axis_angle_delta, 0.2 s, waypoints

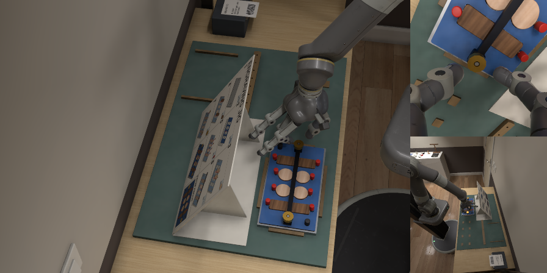R 375 156 93, 5 5 -100, 68 73 7, 36, tips 0 -31 176, 30 125 157, 0 29 178, -30 125 157. Base. Camera 36 1221 1487, 32 -53 -78, -88 -47 -4

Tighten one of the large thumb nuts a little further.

position: 0.1 0.0 0.0; rotation: -0.15 0.72 0.68 0.3; gripper: 3.6; thumb: 0.0 0.0 0.0; index: 0.0 0.0 0.0; middle: 0.0 0.1 0.0; ring: 0.0 -0.1 0.1
base: 0.0 0.0 0.0
